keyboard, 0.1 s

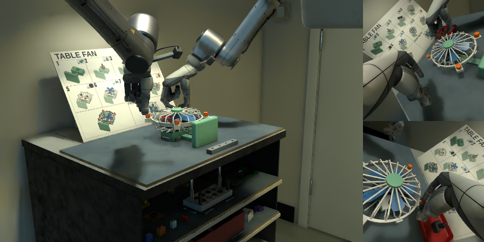R -21 270 1207, 0 100 0, -100 0 -3, 1, tips 18 39 122, 19 63 123, 7 49 68, -11 47 61. L -108 228 993, 0 100 0, 30 0 -95, 15, tips 16 -28 122, 18 -73 123, 7 -47 80, -11 -44 71. Camera 346, 0 25 97, 100 2 0

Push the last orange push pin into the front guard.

R> x1 thumb 1 -5 1 index 0 4 2 L> r4
